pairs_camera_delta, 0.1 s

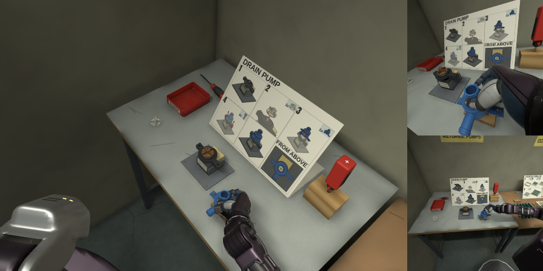R 64 180 879, -51 -4 86, 76 -49 43, 15, tips 13 19 104, 13 56 105, 5 38 53, -8 36 47, -18 35 43. Base. Camera 891, 0 -64 -77

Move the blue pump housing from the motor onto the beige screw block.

position x=+0 y=+6 z=+9 rotation rx=+0.0 ry=-0.3 rz=-1.0 grip=-15 thumb thumb_x=+1 thumb_y=+12 thumb_z=-3 index index_x=+2 index_y=-12 index_z=-3 middle middle_x=+0 middle_y=+0 middle_z=+0 ring ring_x=+0 ring_y=+0 ring_z=+0 little little_x=+0 little_y=+0 little_z=+0 | base forward=+0 left=+0 turn_left=+0.0
